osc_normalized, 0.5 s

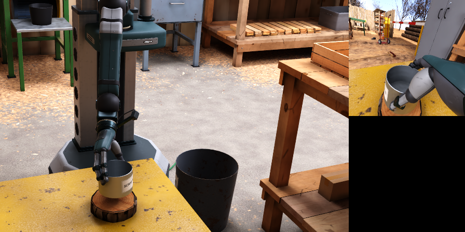R 794 -236 121, 52 21 -83, 62 -76 20, 96, tips 15 -8 124, 21 106 123, 4 100 127. Camera 2002 -635 875, -83 39 -40, 41 91 6

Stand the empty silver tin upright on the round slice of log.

[0.004, -0.010, -0.082, -0.021, 0.003, 0.009, -0.69, -0.010, 0.001, 0.001, 0.000, 0.000, 0.000, 0.000, 0.000, 0.000]
